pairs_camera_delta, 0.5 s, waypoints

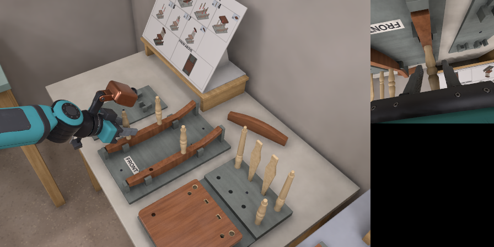R -170 10 970, 58 7 81, -64 -57 51, 40. Base. Camera 1514, 0 -68 -73

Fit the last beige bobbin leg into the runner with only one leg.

position x=+20 y=+55 z=-53 rotation rx=-0.4 ry=+3.2 rz=+3.3
